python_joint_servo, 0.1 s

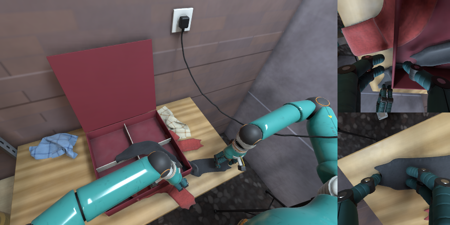R joints 111 71 -76 137 88 -81 21, 373 -137 758, 1 4 -100, 33 94 4, 43, tips 0 -31 145, 12 29 146, -12 29 146. L joints 114 80 -81 134 96 -55 -99, 398 90 789, 2 -42 -91, 100 3 0, 31, tips 0 25 145, 12 -24 146, -12 -24 147. Torso joints 307. Base. Camera 224 278 1447, 56 -34 -75, -43 -90 8
right.servo_j([1.934, 1.238, -1.331, 2.393, 1.543, -1.418, 0.368])
right.gripper.move(0.043)
right.move_thumb(0.000, -0.031, 0.145)
right.move_index(0.012, 0.029, 0.146)
right.move_middle(-0.012, 0.029, 0.146)
left.servo_j([1.998, 1.397, -1.409, 2.346, 1.681, -0.967, -1.732])
left.gripper.move(0.031)
left.move_thumb(0.000, 0.025, 0.145)
left.move_index(0.012, -0.024, 0.146)
left.move_middle(-0.012, -0.024, 0.147)
torso.move(0.307)
base.move(0.000, 0.000, 0.000)

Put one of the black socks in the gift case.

right.servo_j([1.925, 1.235, -1.336, 2.391, 1.530, -1.413, 0.368])
right.gripper.move(0.019)
right.move_thumb(0.000, -0.014, 0.140)
right.move_index(0.012, 0.017, 0.143)
right.move_middle(-0.012, 0.017, 0.143)
left.servo_j([1.998, 1.397, -1.409, 2.346, 1.682, -0.967, -1.732])
left.gripper.move(0.014)
left.move_thumb(0.000, 0.012, 0.141)
left.move_index(0.012, -0.014, 0.143)
left.move_middle(-0.012, -0.014, 0.144)
